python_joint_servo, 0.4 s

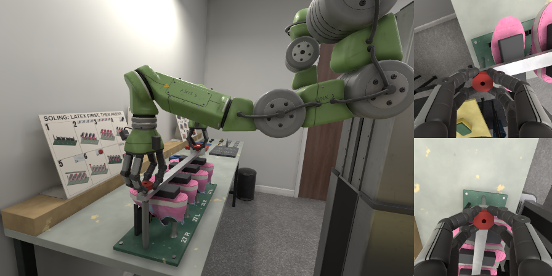R joints 6 -12 61 64 61 -149 -133, 494 -238 1001, 0 0 -100, -99 -15 0, 10, tips 19 -11 146, 18 15 146, -18 17 146, -18 -14 146. L joints 4 -21 82 45 49 -133 118, 488 226 999, 0 0 -100, -30 -95 0, 12, tips 18 13 145, 18 -14 146, -18 -16 145, -18 14 146. Torso joints 824. Base. Camera 224 638 1219, 24 -95 -18, -97 -25 5
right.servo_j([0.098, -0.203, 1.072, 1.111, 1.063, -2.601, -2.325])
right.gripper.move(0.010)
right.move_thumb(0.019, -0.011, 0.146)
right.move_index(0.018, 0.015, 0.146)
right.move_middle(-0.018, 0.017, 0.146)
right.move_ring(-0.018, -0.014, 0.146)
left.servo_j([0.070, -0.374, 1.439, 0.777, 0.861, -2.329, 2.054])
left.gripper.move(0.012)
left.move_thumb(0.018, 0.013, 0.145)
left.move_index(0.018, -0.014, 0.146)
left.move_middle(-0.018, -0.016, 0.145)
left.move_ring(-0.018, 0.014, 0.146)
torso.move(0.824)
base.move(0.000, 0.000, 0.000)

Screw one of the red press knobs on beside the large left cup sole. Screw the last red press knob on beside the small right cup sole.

right.servo_j([0.101, -0.284, 1.255, 0.946, 0.957, -2.468, -1.542])
right.gripper.move(0.000)
right.move_thumb(0.017, 0.008, 0.136)
right.move_index(0.020, -0.014, 0.131)
right.move_middle(-0.016, -0.013, 0.131)
right.move_ring(-0.016, 0.016, 0.131)
left.servo_j([0.073, -0.340, 1.329, 0.900, 0.925, -2.418, 1.214])
left.gripper.move(0.000)
left.move_thumb(0.017, -0.006, 0.135)
left.move_index(0.020, 0.015, 0.131)
left.move_middle(-0.016, 0.013, 0.129)
left.move_ring(-0.016, -0.015, 0.131)
